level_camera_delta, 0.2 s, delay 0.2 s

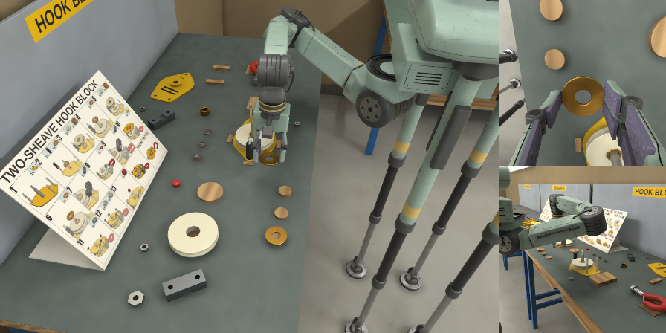R 51 663 755, 0 100 -1, -98 0 18, 52. Base. Camera 1603, 0 68 73, 100 0 0

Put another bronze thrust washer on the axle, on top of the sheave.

R480464594501500500486 B500500500
